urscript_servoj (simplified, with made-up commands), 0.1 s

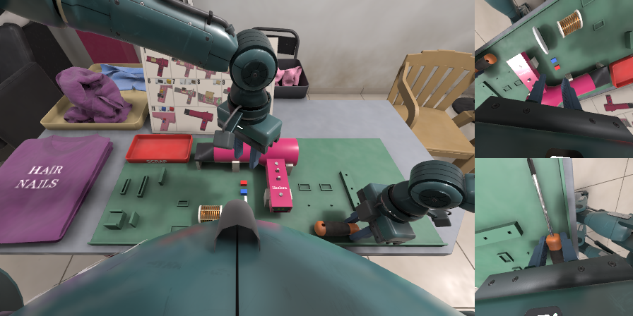R joints 63 84 -93 135 72 -63 -36, 270 -279 28, 0 17 -99, -100 1 0, 26. L joints 116 9 -113 104 112 -67 45, 375 -19 170, 0 0 -100, 65 76 0, 32. Torso joints 407. Base. Head 0 52. Camera 105 0 508, 62 0 -78, 0 -100 0
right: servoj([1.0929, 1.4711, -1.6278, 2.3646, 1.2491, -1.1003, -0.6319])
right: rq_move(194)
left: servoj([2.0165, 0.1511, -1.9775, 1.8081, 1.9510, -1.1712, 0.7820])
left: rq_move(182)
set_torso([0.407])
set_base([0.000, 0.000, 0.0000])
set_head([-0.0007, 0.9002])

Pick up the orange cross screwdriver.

right: servoj([1.0923, 1.4705, -1.6284, 2.3640, 1.2493, -1.0993, -0.6321])
right: rq_move(255)
left: servoj([2.0138, 0.1756, -1.9093, 1.8359, 1.9461, -1.2308, 0.5398])
left: rq_move(181)
